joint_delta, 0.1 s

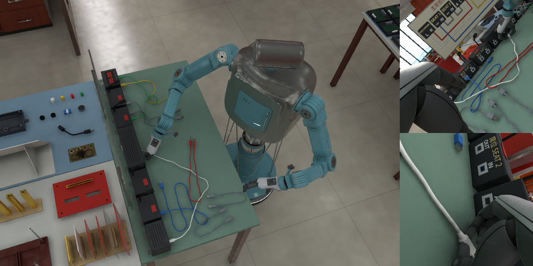R joints 29 41 -40 85 19 -47 11, 549 -332 -2, 15 -31 -94, 94 35 4, 1, tips 18 34 105, 19 58 107, 7 43 69. L joints 7 35 10 122 73 -77 -32, 421 255 183, 19 -23 -96, -61 73 -29, 96, tips 15 12 123, 21 -106 124, 4 -106 125. Torso joints 349. Base. Camera 1196 472 1795, -44 -32 -84, -65 76 4

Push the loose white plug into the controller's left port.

R500500500500500499500499t500505498i501494498m500500497 B500500500
